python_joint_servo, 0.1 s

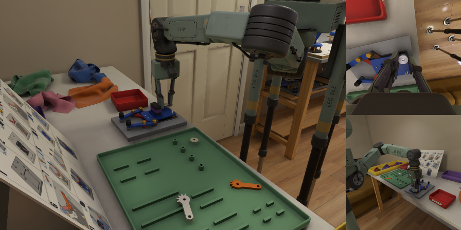R joints -15 112 86 123 70 82 -166, 482 -302 57, 0 -1 -100, -85 52 0, 22. Torso joints 589. Camera 1118 265 436, -68 -57 -45, -64 76 1
arm.servo_j([-0.257, 1.948, 1.498, 2.143, 1.215, 1.423, -2.896])
arm.gripper.move(0.022)
torso.move(0.589)

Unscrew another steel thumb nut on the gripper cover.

arm.servo_j([-0.255, 1.935, 1.491, 2.142, 1.221, 1.439, -2.794])
arm.gripper.move(0.017)
